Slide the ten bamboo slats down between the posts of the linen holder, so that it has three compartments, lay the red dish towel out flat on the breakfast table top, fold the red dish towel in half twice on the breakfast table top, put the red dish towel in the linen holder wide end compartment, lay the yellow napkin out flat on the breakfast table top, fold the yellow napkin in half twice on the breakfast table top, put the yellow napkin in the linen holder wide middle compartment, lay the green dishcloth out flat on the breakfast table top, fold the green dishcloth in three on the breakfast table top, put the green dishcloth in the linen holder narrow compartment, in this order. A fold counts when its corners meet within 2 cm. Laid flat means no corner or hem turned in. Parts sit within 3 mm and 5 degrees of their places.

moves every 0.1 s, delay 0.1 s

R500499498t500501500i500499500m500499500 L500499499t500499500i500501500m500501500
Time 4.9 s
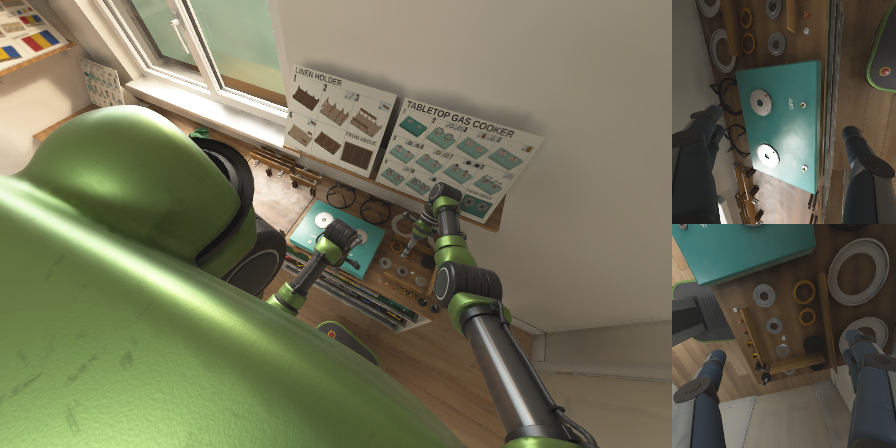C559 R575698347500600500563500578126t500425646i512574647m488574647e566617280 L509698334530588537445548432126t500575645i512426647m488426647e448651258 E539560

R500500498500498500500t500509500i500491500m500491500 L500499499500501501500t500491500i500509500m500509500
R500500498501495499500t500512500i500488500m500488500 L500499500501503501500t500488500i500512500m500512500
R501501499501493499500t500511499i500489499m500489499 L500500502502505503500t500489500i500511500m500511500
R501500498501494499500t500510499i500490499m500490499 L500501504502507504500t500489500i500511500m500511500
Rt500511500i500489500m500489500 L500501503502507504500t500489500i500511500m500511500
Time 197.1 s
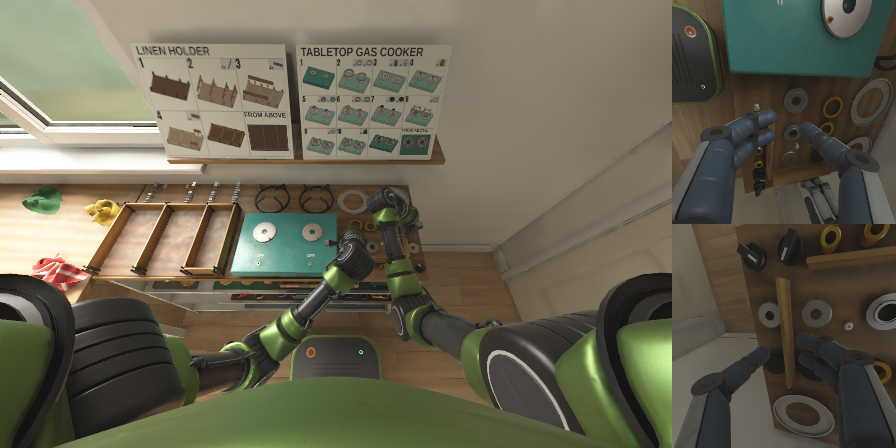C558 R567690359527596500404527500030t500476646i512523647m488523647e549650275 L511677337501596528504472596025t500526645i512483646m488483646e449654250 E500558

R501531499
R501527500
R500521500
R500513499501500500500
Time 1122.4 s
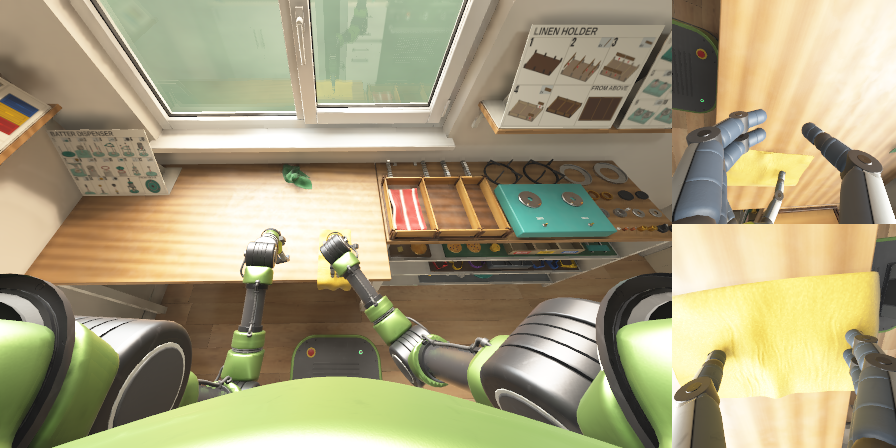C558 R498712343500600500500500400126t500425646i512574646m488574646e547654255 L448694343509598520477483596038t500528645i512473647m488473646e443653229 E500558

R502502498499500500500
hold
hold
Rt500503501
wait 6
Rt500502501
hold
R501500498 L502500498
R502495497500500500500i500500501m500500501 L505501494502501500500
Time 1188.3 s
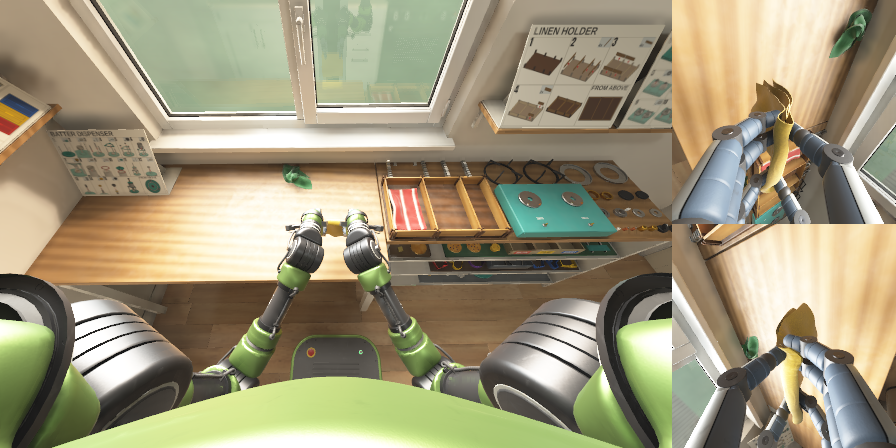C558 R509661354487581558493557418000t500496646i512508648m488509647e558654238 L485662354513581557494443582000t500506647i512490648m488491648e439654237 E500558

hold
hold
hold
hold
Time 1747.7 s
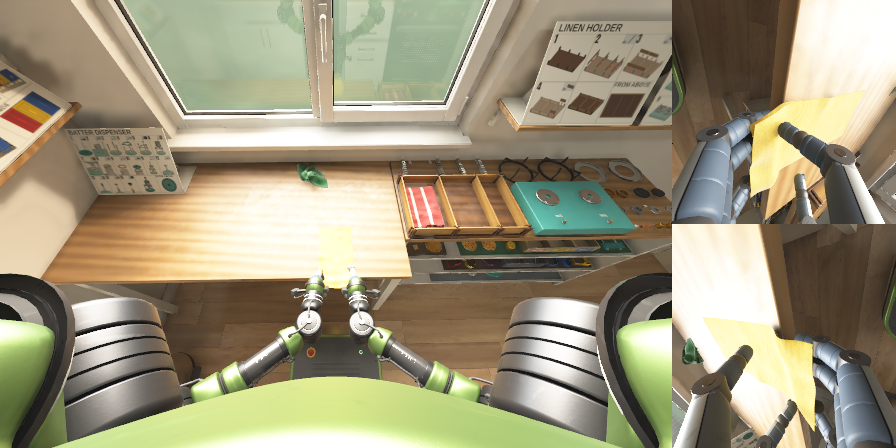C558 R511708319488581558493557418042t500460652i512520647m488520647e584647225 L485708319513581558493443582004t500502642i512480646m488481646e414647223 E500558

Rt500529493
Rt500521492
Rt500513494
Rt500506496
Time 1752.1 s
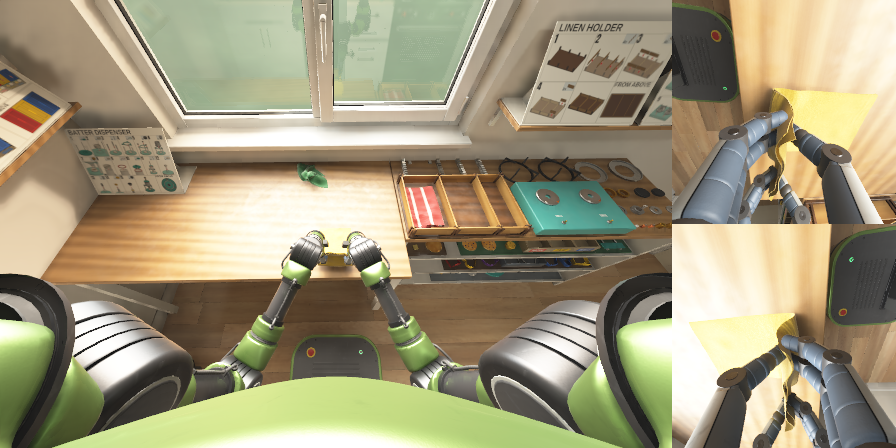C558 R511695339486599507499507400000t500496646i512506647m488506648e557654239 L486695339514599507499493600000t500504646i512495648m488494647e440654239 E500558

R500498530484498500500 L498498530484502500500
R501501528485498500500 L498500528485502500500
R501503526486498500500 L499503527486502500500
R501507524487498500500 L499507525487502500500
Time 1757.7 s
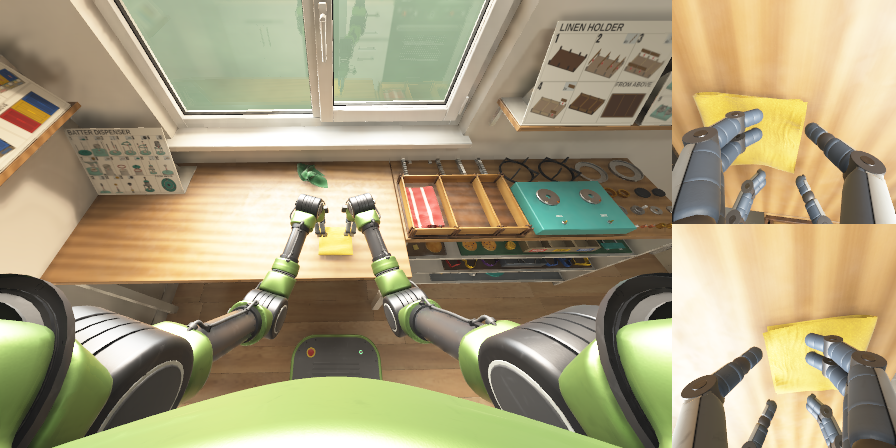C558 R511703375486599493501493400046t500467645i512531646m488531647e544648278 L484703374514599494501506600046t500532645i512469647m488469646e453648277 E500558

R501484497503501500500 L499484499503500500500
R501484492 L499483493503499500500
R501483488503501500500 L500483488503499500500
R501482482503500500500 L500482482
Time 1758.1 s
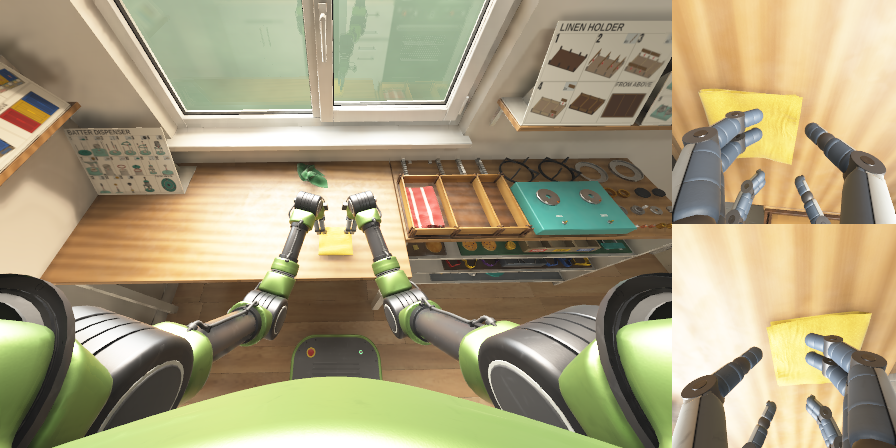C558 R511699375486599496501496400046t500467645i512531646m488531647e544648276 L484698374514599496501504600046t500532645i512469647m488469646e452649276 E500558

R502482478503500500500 L500481478503500500500
R502484478 L499484478
R502487480502500500500 L499487481502500500500
R501492487 L499492488
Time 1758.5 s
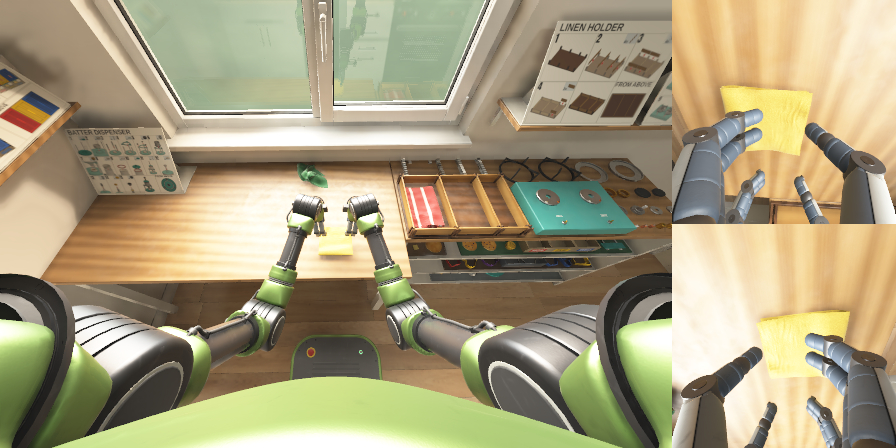C558 R512693369486599499500499400046t500467645i512531646m488531647e546651270 L484693369514599499500501600046t500532645i512469647m488469646e451651270 E500558

R501495493
hold
hold
hold
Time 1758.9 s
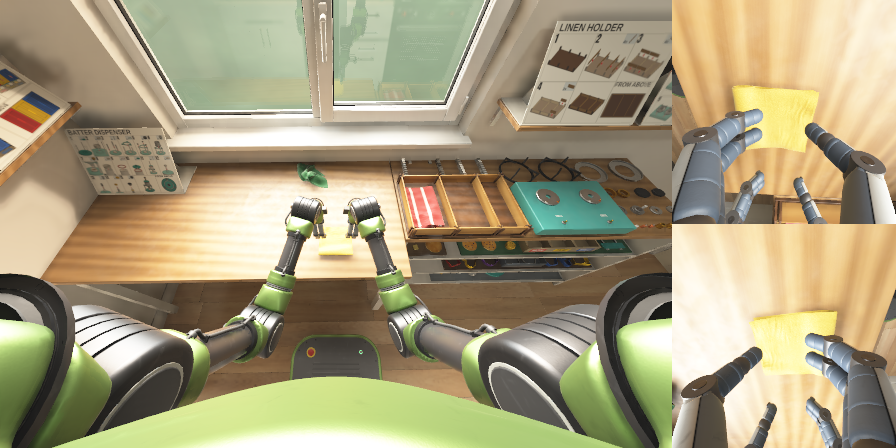C558 R512691367486599500500500400046t500467645i512531646m488531647e546651268 L484691366514599500500500600046t500532645i512469647m488469646e450651267 E500558

hold
hold
hold
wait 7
R498507498t500496500i500505500m500505500 L501506499t500504500i500496500m500496500
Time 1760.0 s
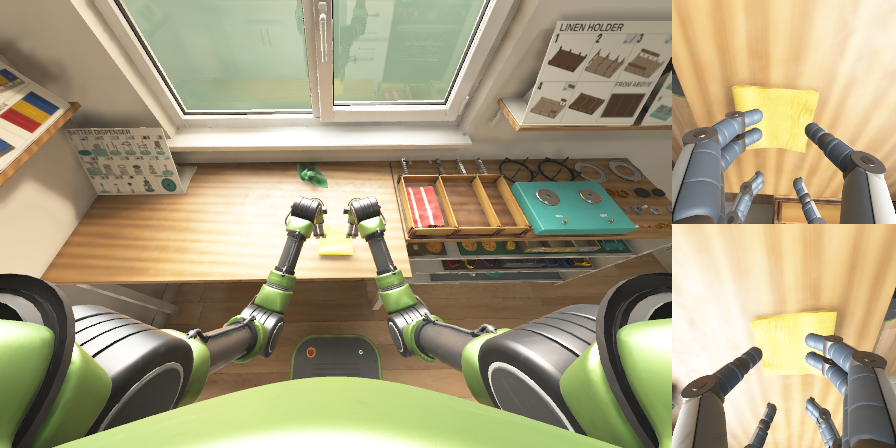C558 R512691366486599500500500400046t500467645i512531646m488531647e546651268 L484691366514599500500500600046t500532645i512469647m488469646e450651267 E500558

R496515498t500493500i500507500m500507500 L502513499500500501500t500507500i500493500m500493500
R494521497500500499500t500494500 L503520499
R495523498 L504522499
R496523498 L504524500500500501500
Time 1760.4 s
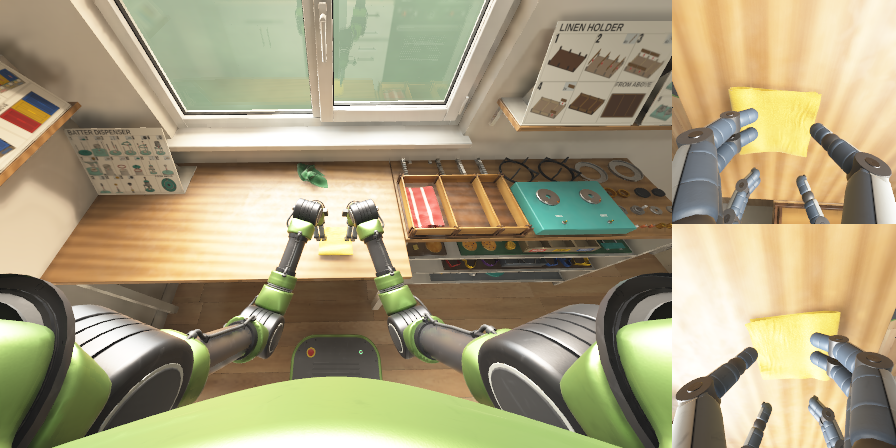C558 R511696366486599500500500400058t500462645i512537646m488537647e546652267 L485695366514599500500500600058t500538645i512463647m488463646e451652267 E500558

R497522499500500499500 L504522500
R497516499 L503516500
hold
hold
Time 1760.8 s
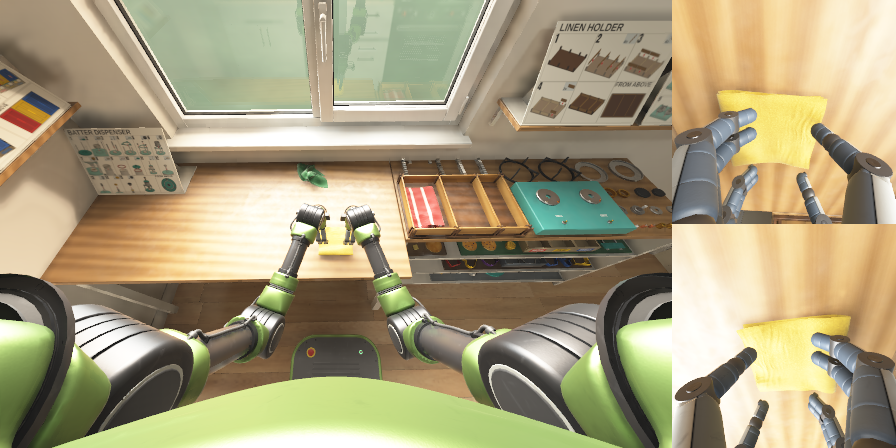C558 R510703366488599500500500400059t500461645i512538646m488538647e546652267 L486702366513599500500500600059t500539645i512462647m488462646e451651267 E500558

hold
hold
R500504500500500499500 L500504499501500501500
R500509501 L500509499
R500514501500500498500 L499513499500500502500
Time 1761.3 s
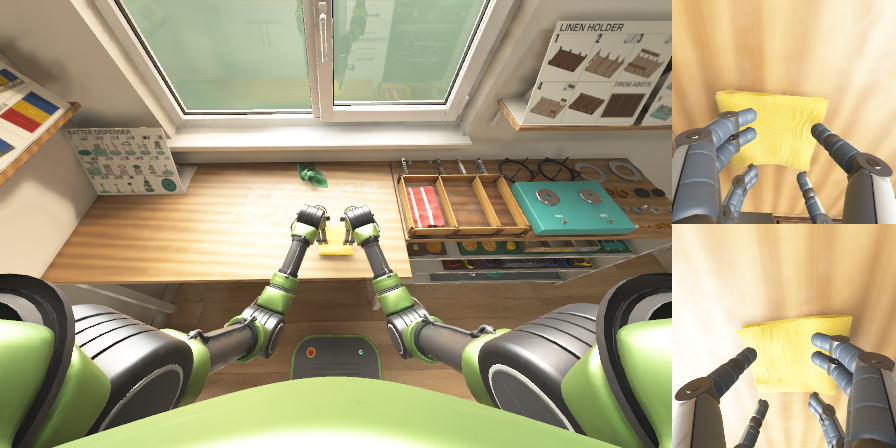C558 R510703366488599500500500400059t500461645i512538646m488538647e546652267 L486702366513599500500500600059t500539645i512462647m488462646e451651267 E500558

R500516500500500498500 L499514499500500502500
R500516499500500498500 L500515499500500502500
R501515499500500498500 L501514499500500502500
R501511499 L501510499
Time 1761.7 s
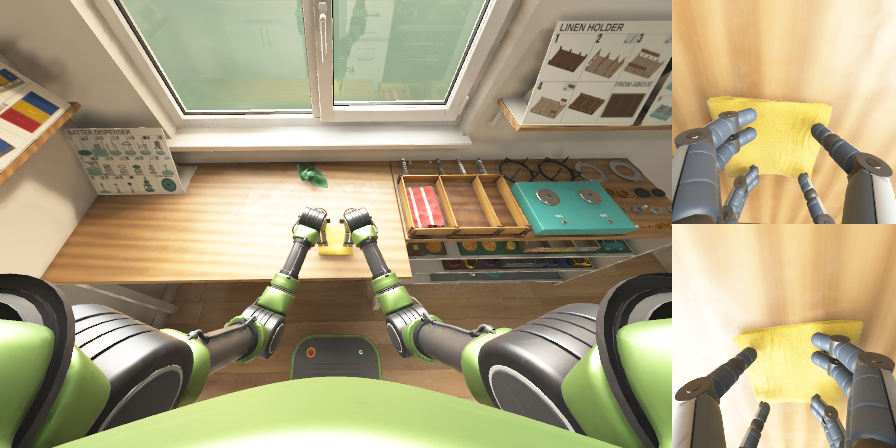C558 R510708366490599500501500400059t500461645i512538646m488538647e546651268 L486707366511599500500500600059t500539645i512462647m488462646e451651267 E500558

hold
Ri500500501
hold
hold
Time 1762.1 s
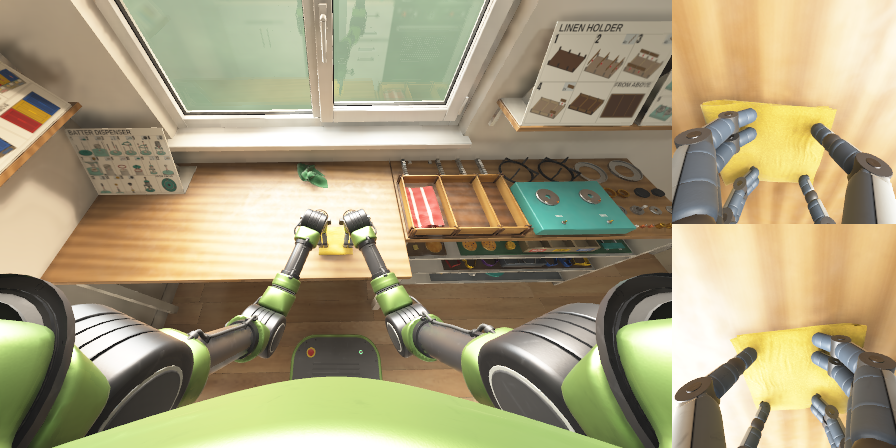C558 R510710367491600500500500400060t500461645i512538646m488538647e545651269 L486709367509600500500500600059t500539645i512462647m488462646e452651268 E500558

R500503495 L500501496
R500503491t500499501i500499501 L500501491i500499500
R501502484 L500501484
R502502477 L500501478
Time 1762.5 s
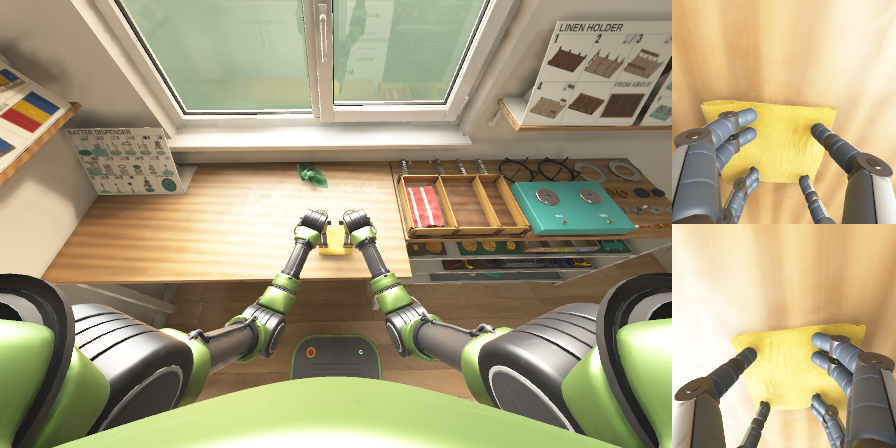C558 R510710366491600500500500400060t500461645i512537646m488538647e545651268 L486709366509600500500500600059t500539645i512463646m488462646e451651267 E500558

R502502473 L500501474
R501503471i500503501 L501501472i500497501
R500503471t500502500i500504501 L501502472
R500502471500500501500i500505501 L501502473
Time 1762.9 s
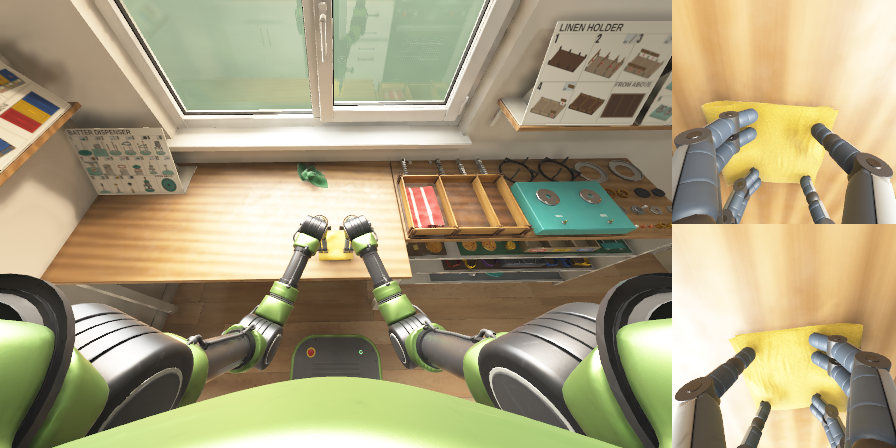C558 R510710360491600500501500400060t500459646i512535646m488538647e547653262 L486709359509600500500500600059t500539645i512464646m488462646e450653261 E500558

R500502471 L500502473i500496501
R500502472t500502500i500506501 L499502473500500499500
R500502472i500506501 L499502472
R500502472t500502499i500507501 L500502472i500495501
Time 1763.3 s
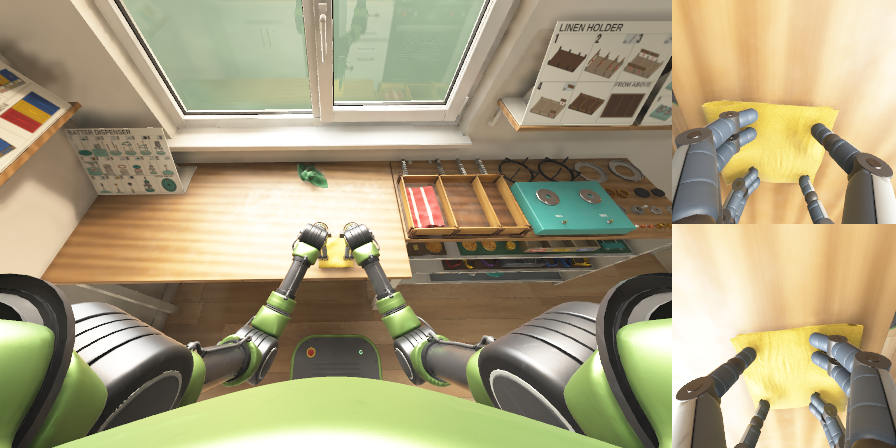C558 R510710352490600500501500400059t500461646i512536647m488538647e550654254 L486709351509600500500500600059t500539645i512464646m488462646e447654254 E500558

R500502472t500501499 L500501472
R500502472 L500501472i500495501
R500503471t500499500 L500501473
R500503471500501501500 L500502473i500495501
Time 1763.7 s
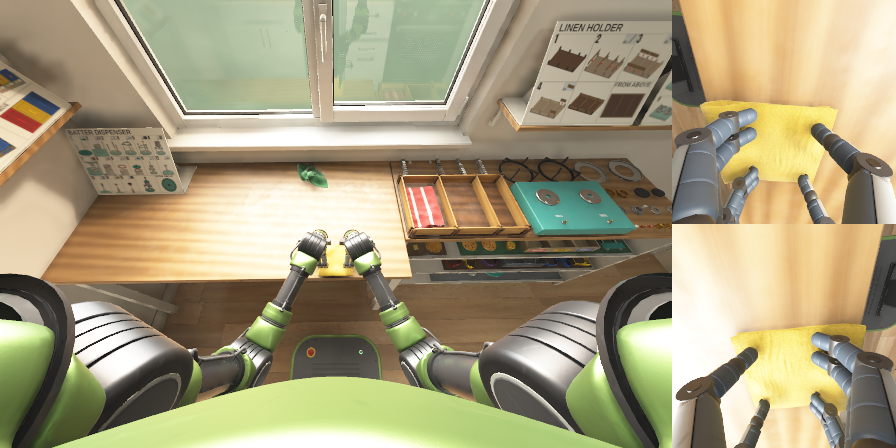C558 R510710344490600500501500400058t500462645i512538647m488538647e553654248 L486709343510599500500500600059t500539645i512463647m488462646e444654247 E500558

R501503475 L500502476500500499500
R501502480i500506501 L499502480
R501502487 L499502486
hold
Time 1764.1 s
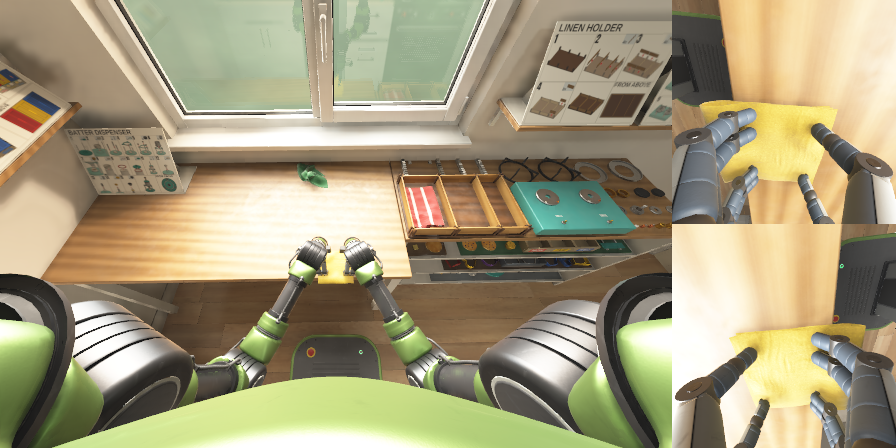C558 R510710336490599500500500400059t500462645i512538647m488538647e556654242 L486709336510599500500500600060t500539645i512462647m488462646e442654242 E500558

hold
hold
Ri500504500
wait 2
Ri500503501 Li500496500
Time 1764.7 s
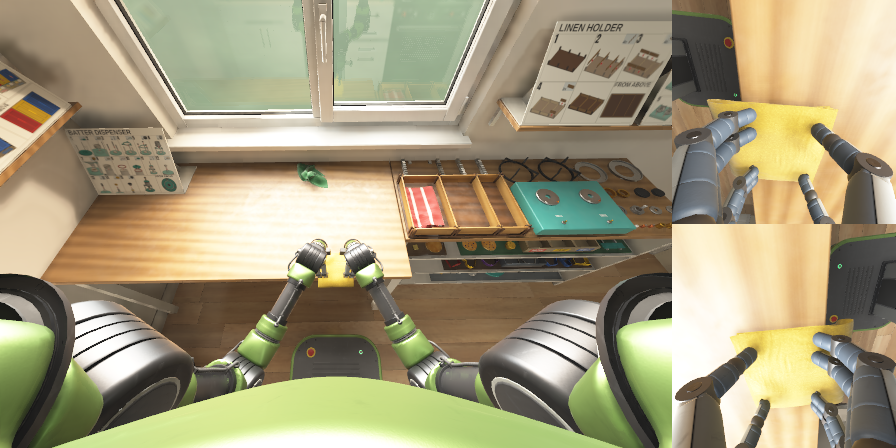C558 R510710335489599500500500400060t500462645i512539646m488538647e556654241 L486709335511599499500501600060t500539645i512462647m488462646e441654240 E500558

R500498498 L499498498501500500500
R500493498501500500500 L499493497502500500500i500496500
R501486497502500501500i500502501 L499485496503499499500
R501480496504500501500i500499500 L500479496504499499500i500499500
R501479495504500501500i500497499 L500478496504499499500i500503500
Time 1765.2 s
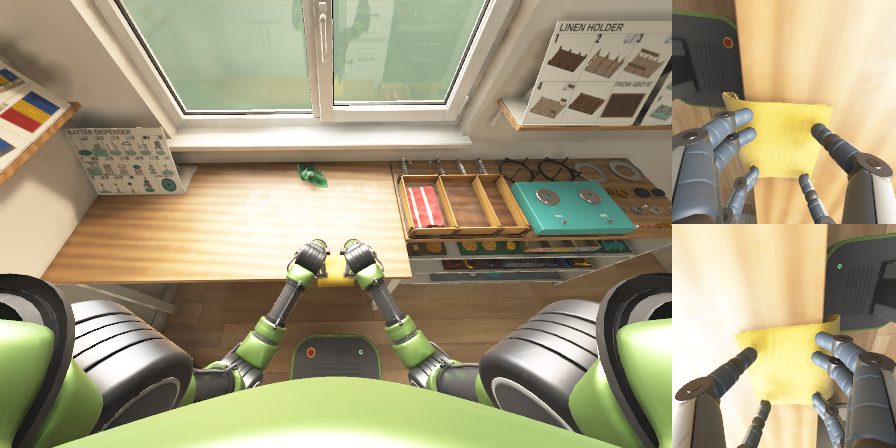C558 R510707334489599501500501400061t500461645i512542647m488538647e557654240 L486707334511599501500499600062t500539645i512458647m488462646e440654239 E500558

R500482495504500501500i500497499 L500481495504500499500
R500488494506501501500 L500487494506500499500i500503500
R500494492509501502500i500499500 L500493492509499498500
R500497488512501502500 L500497488512499498500
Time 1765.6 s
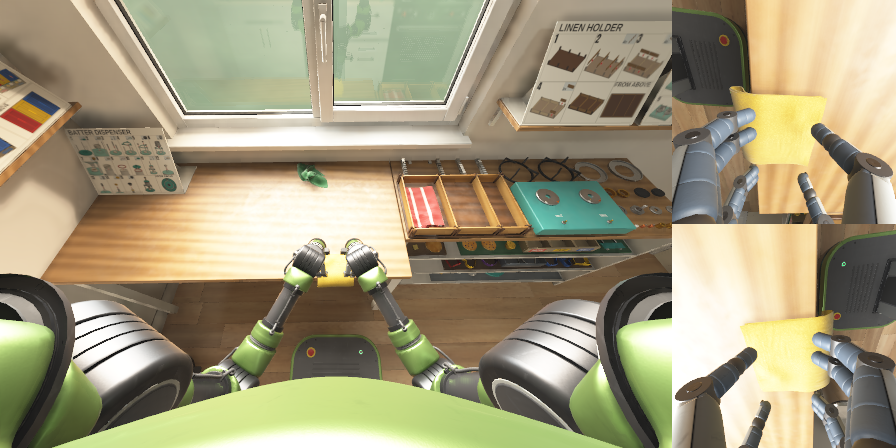C558 R510702333488599506499506400060t500461645i512539647m488538647e558654237 L486701333512599507499494600060t500539645i512461647m488462646e439654236 E500558

R500499483514501501500 L500499482514498499500
R500499479515502501500 L500499478515498499500
R499500475515502501500 L500499474515498499500
R499500471515501502500 L499499470515499498500
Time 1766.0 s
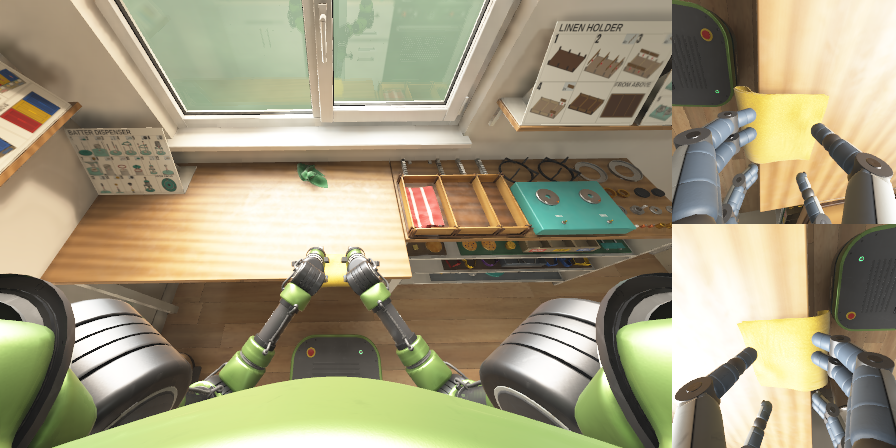C558 R510702329487597521497521402059t500461645i512538647m488538647e565652229 L486701328513597521497479598060t500539645i512462647m488462646e432652228 E500558

R499501467515501502500 L498501467515499498500
R500502463515501501500 L498501463515499498500
R500502461515501501500 L498502462514499499500
R501501465513501501500 L499502466513499499500
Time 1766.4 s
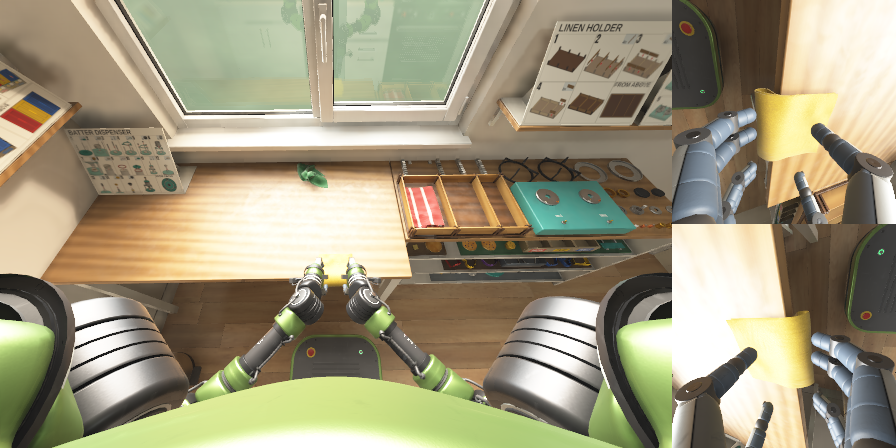C558 R510702319486592536496536407059t500461645i512538647m488538647e576649222 L485701318514592537495464593060t500539645i512462647m488462646e420648221 E500558

R501500472510501502500 L500502473510499499500
R501500482506500501500 L500502483507500499500
R500500491503500501500
hold
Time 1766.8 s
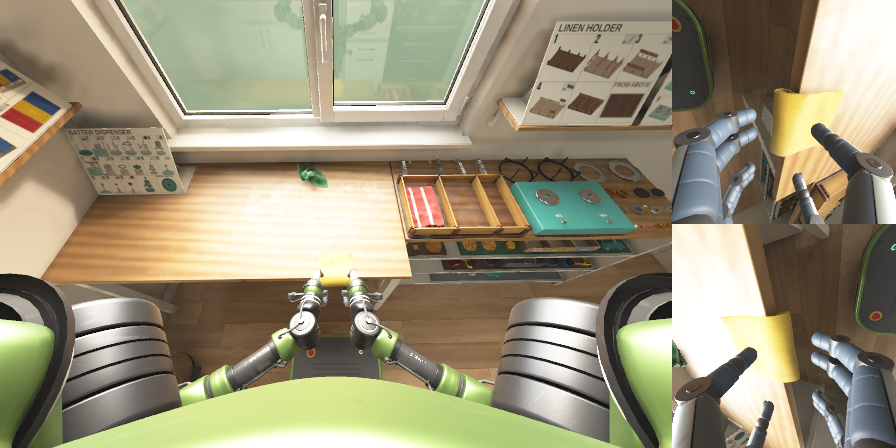C558 R511702310485587546494546411059t500461645i512538647m488538647e588645224 L485702310515587547494454588060t500539645i512462647m488462646e408644222 E500558

hold
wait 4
L501500501
hold
hold
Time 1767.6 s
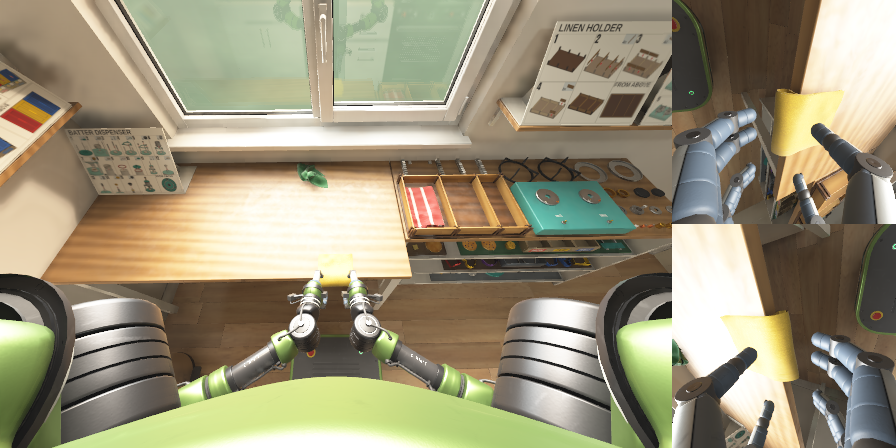C558 R510702310485587547494546412059t500461645i512538647m488538647e589645224 L485702310515587547494453588060t500539645i512462647m488462646e407644222 E500558

hold
Lt500510500i500509500m500508500
Lt500519501i500515500m500514501
Lt500518501i500515500m500514500
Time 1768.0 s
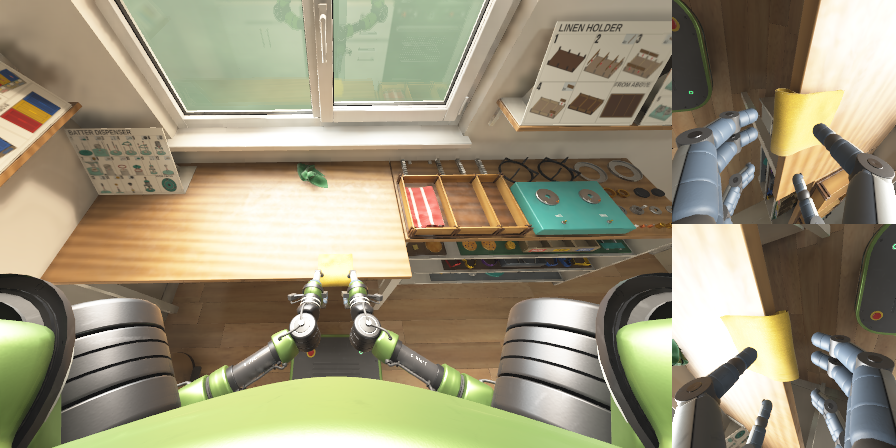C558 R510702310485587547494546412059t500461645i512538647m488538647e589645224 L486702310515587547494453588061t500544646i512466647m488466646e407644222 E500558

Lt500522498i500510500m500510500
Lt500521496
Lt500519496m500503500
Lt500515496
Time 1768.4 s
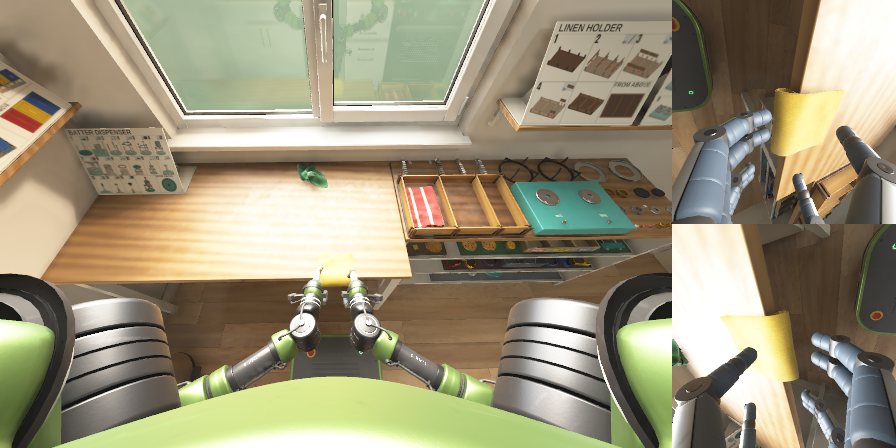C558 R510702310485587547494546412059t500461645i512538647m488538647e589645224 L486702310515587547494453588076t500571644i512478647m488478647e407644222 E500558

Lt500513495
Lt500513494
Lt500512494
Lt500510494
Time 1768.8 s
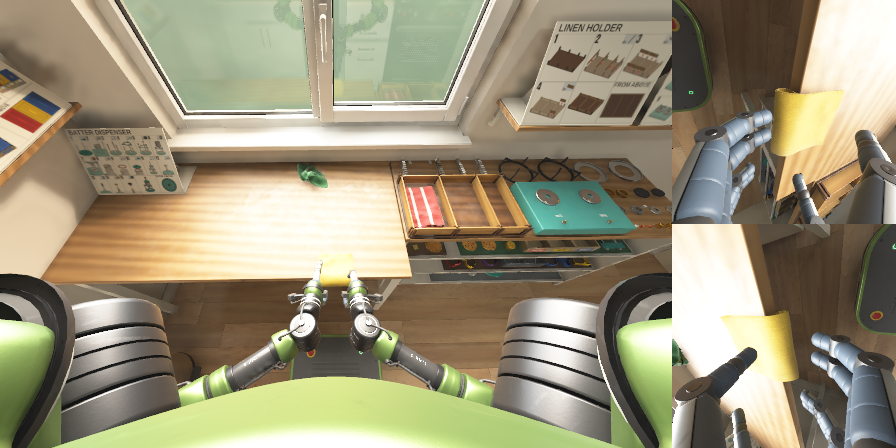C558 R510702310485587547494546412059t500461645i512538647m488538647e589645224 L486702310515587547494453588093t500589638i512478647m488479647e407644222 E500558

Lt500506496
hold
hold
Rt500479500i500485500m500485500
Rt500485502
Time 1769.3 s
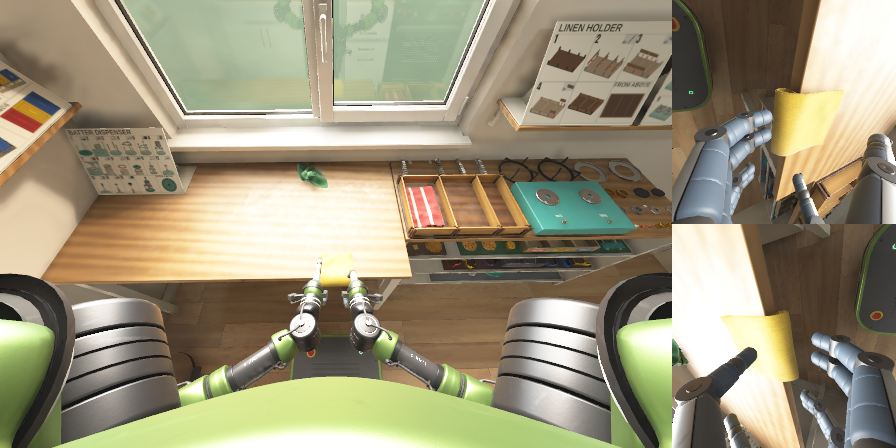C558 R510702310485587547494546412059t500461645i512538647m488538647e589645224 L486702310515587547494453588101t500597633i512478647m488479647e407644222 E500558

Rt500480500i500486500m500486500
Rt500479497
Rt500479496
Rt500482495
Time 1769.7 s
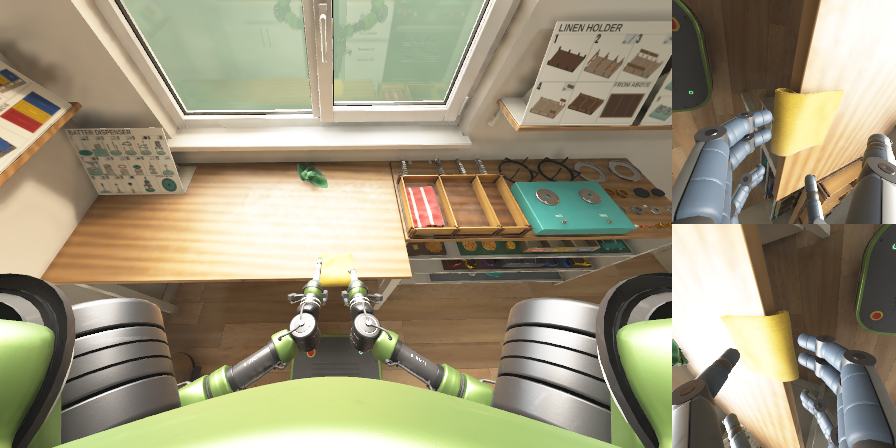C558 R510702310485587547494546412068t500437646i512523647m488522647e589645224 L486702310515587547494453588101t500597633i512478647m488479647e407644222 E500558

Rt500485495
Rt500487495
Rt500488495
Rt500489494
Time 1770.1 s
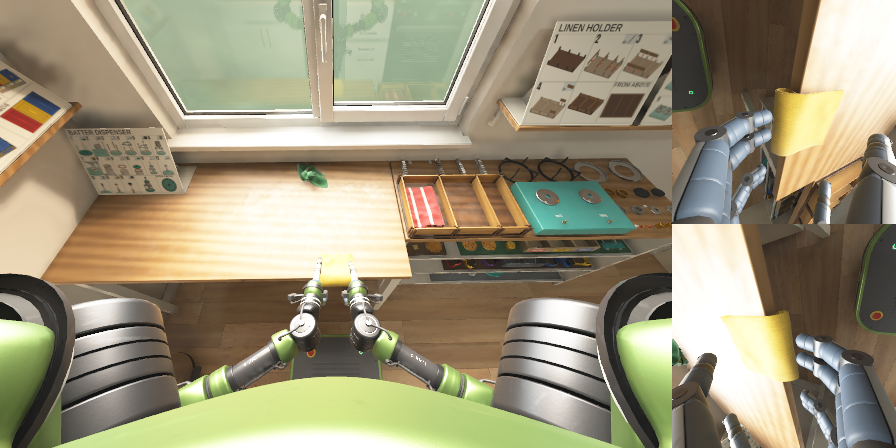C558 R510702310485587547494546412089t500415640i512522647m488521647e589645224 L486702310515587547494453588101t500597633i512478647m488479647e407644222 E500558

Rt500492495
Rt500495496
hold
hold
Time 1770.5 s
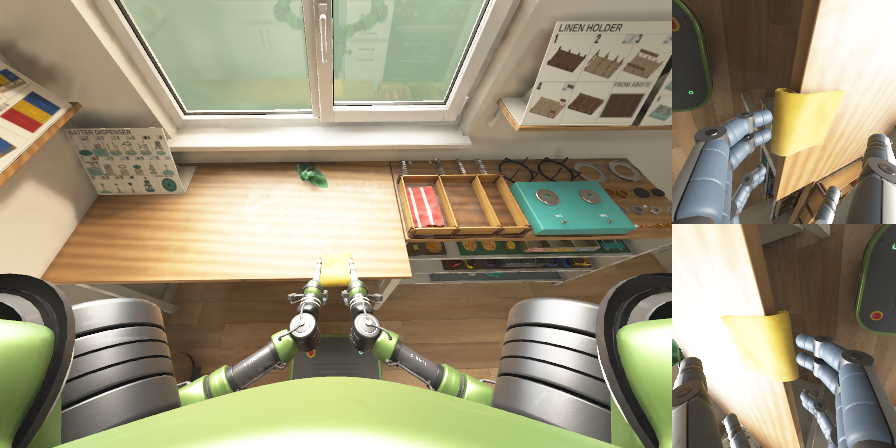C558 R510702310485587547494546412100t500404633i512522647m488521647e589645224 L486702310515587547494453588101t500597633i512478647m488479647e407644222 E500558

R500509500502500500500 L499508499502499500500
R500518500504501499500 L499517499504499500500
R500525500506501499500 L499525501505499501500
R500527500506501499500 L500528502506499501500
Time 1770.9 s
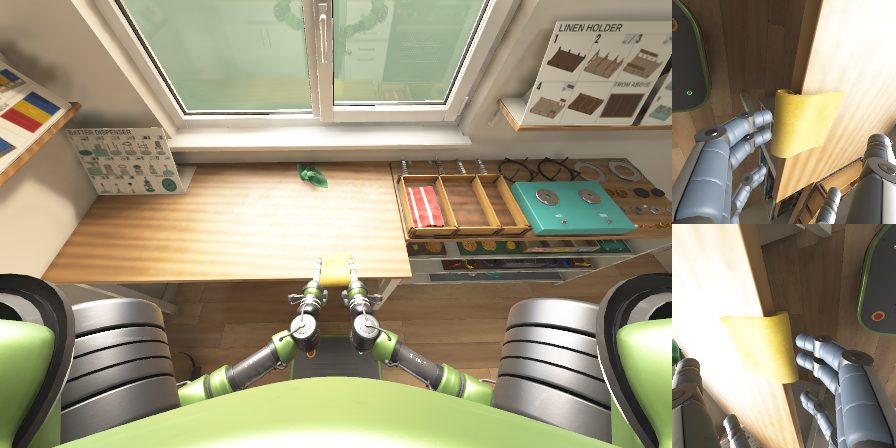C558 R510704310485586548494548412101t500403632i512521647m488521647e589645225 L485704310514586549494452587101t500597633i512478647m488479647e407644223 E500558

R500527501507501500500 L501528503506499501500
R500528501506501500500 L501528501506499500500
R500528500506501499500 L501528501506499500500
R500527500506501499500 L501528500506500500500
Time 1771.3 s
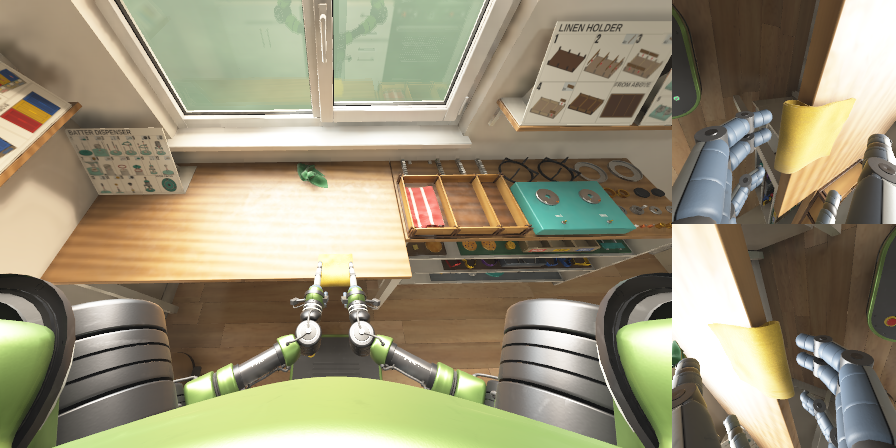C558 R510713311487583554493554416101t500403632i512521647m488521647e588646228 L485712311513583554493446584101t500597633i512479647m488479647e409646226 E500558

R499519500 L501521500
L501512500503500500500
hold
hold
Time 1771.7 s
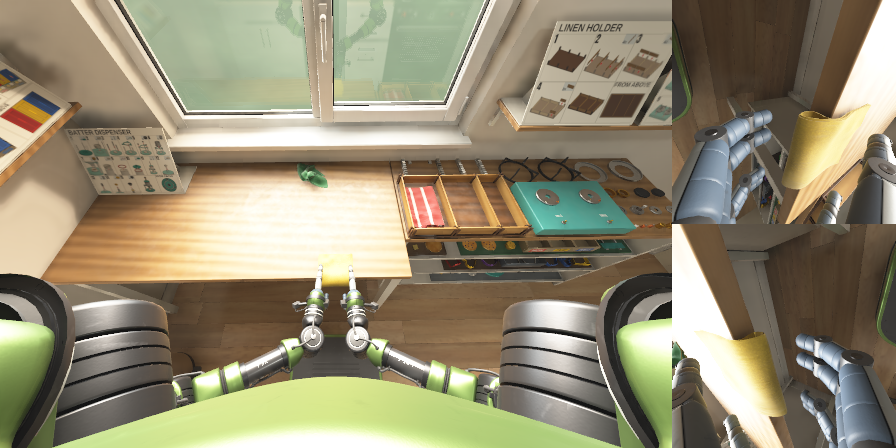C558 R510720311488580559493558419101t500403632i512521647m488521647e586647231 L486720311513580559493442581101t500597633i512479647m488479647e411647229 E500558

hold
hold
R500501501 L500500502
R501501504 L500500505
R501502508 L499499509
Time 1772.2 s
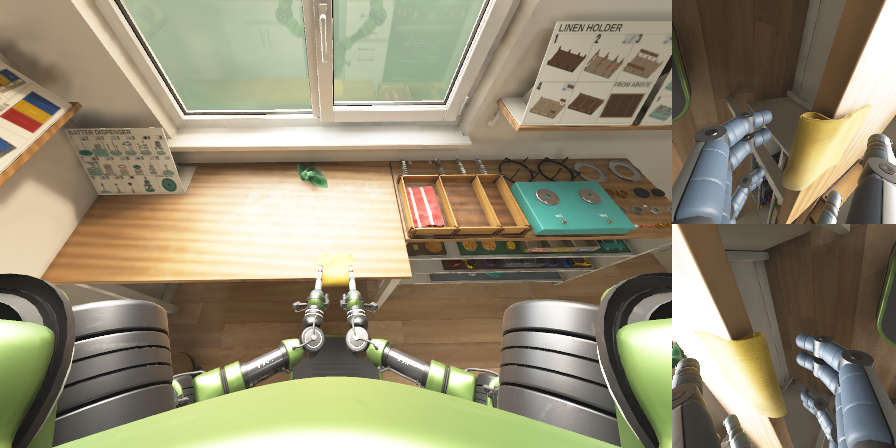C558 R510720311488580559493558419101t500403632i512521647m488521647e586648231 L486720311513580559493441581101t500597633i512479647m488479647e411647229 E500558

R501502511 L499499512
R500501514 L499498515
R499501517 L500498516
R500500520 L501498518
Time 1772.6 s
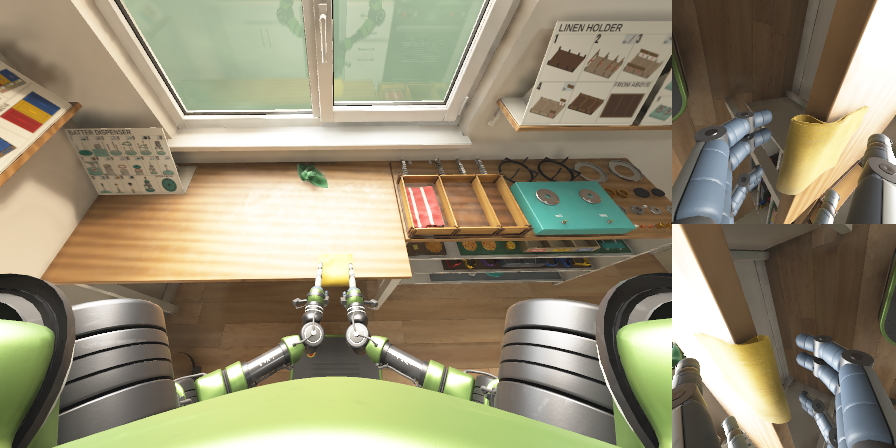C558 R511721314488580559493558419101t500403632i512521647m488521647e584648229 L485720315513580559493441581101t500597633i512479647m488479647e413648227 E500558

R501500522 L501499518
R501498521 L500499516
R501497517 L500499513
R500496510 L500497509
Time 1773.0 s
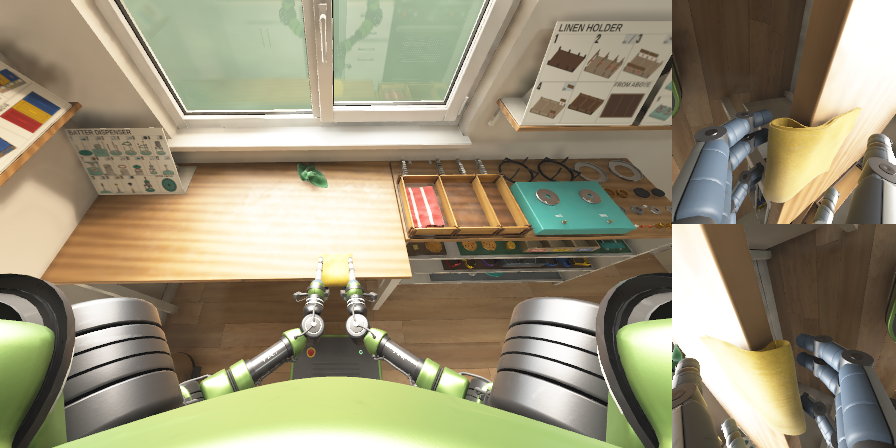C558 R511721321488580558493558419101t500403632i512521647m488521647e579649228 L486719320513580559493442581101t500597633i512479647m488479647e418649226 E500558

R499495505 L500495505
R499493502 L500493502
R500491500 L500490500
R501488497 L500487498
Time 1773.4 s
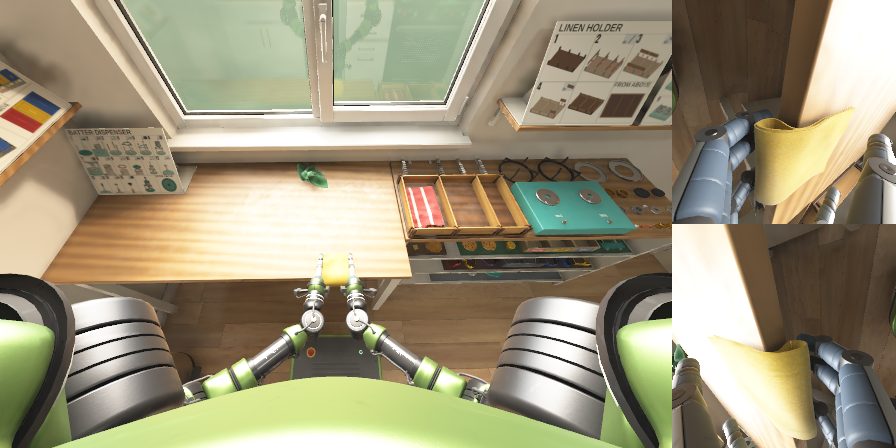C558 R510719323488580558493558419101t500403632i512521647m488521647e577650227 L486718323513580559493441581101t500597633i512479647m488479647e419649225 E500558

R500485493 L500484496
R500482492 L500482495
R500481493 L500482494499500500500
R500483496 L500483495
